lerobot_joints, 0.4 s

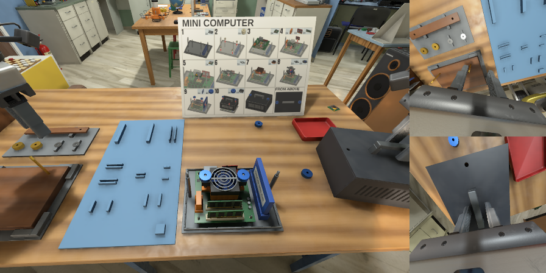R joints 88 93 -76 115 -85 101 -53, 321 -435 100, 0 0 -100, 96 -27 0, 33. L joints 120 63 -107 106 -74 96 8, 409 300 147, 0 0 -100, -57 -82 0, 44. Torso joints 380. Base. Head -6 45. Camera 121 -8 371, 71 -7 -70, -10 -100 0
{"right_j1.pos": 87.8, "right_j2.pos": 93.5, "right_j3.pos": -75.8, "right_j4.pos": 114.6, "right_j5.pos": -84.8, "right_j6.pos": 100.9, "right_j7.pos": -52.9, "right_grip.pos": 30, "left_j1.pos": 120.2, "left_j2.pos": 62.5, "left_j3.pos": -107.0, "left_j4.pos": 106.2, "left_j5.pos": -74.1, "left_j6.pos": 96.3, "left_j7.pos": 7.7, "left_grip.pos": 40, "t1.pos": 379.6, "forward.pos": 0.0, "left.pos": 0.0, "turn_left.pos": 0.0, "pan.pos": -5.6, "tilt.pos": 44.6}

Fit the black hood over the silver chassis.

{"right_j1.pos": 87.8, "right_j2.pos": 93.5, "right_j3.pos": -75.8, "right_j4.pos": 114.6, "right_j5.pos": -84.8, "right_j6.pos": 100.9, "right_j7.pos": -52.9, "right_grip.pos": 0, "left_j1.pos": 120.2, "left_j2.pos": 62.5, "left_j3.pos": -106.9, "left_j4.pos": 106.2, "left_j5.pos": -74.1, "left_j6.pos": 96.3, "left_j7.pos": 7.7, "left_grip.pos": 40, "t1.pos": 379.6, "forward.pos": 0.0, "left.pos": 0.0, "turn_left.pos": 0.0, "pan.pos": -5.6, "tilt.pos": 44.6}
